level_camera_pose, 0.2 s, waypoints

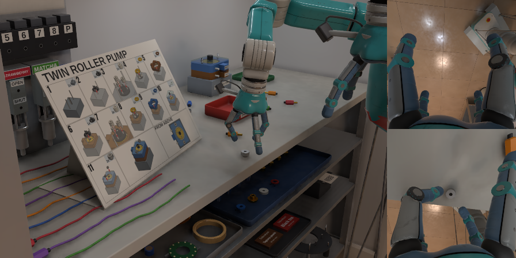R 133 430 1017, -9 99 7, 97 7 25, 39, tips 0 -26 123, 91 0 113, 0 27 123, -92 0 112. L 274 218 630, 0 100 0, -19 0 98, 126, tips 0 73 123, 73 0 123, 0 -73 123, -73 0 123. Base. Camera 484, 0 37 93, 100 -1 0
R533607504491599507597507525039t500500500i500500500m500500500r500500500 L568554408500600500481500598126t500500500i500500500m500500500r500500500 B500500500

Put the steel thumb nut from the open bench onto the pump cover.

R533607504499600501599501512040i504500496r497500497 L568555408500600500481500598126
